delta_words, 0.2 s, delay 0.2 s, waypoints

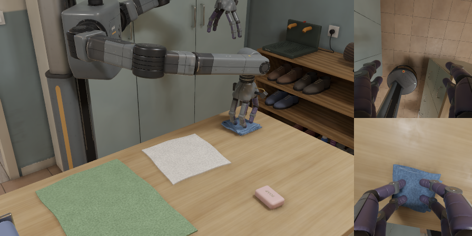R 269 726 1363, 0 100 0, -63 0 -78, 31, tips 22 -26 176, 22 25 175, -22 25 176, -22 -25 176. L 241 501 1927, 0 100 0, 66 0 -75, 151, tips 22 88 176, 22 -88 176, -22 -88 176, -22 88 176. Camera 759, 0 46 89, 100 1 0

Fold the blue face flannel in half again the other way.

R left 9 down 1 away 8 cw 9 open 1t500500501i500501500m500501501r500499501 L right 0
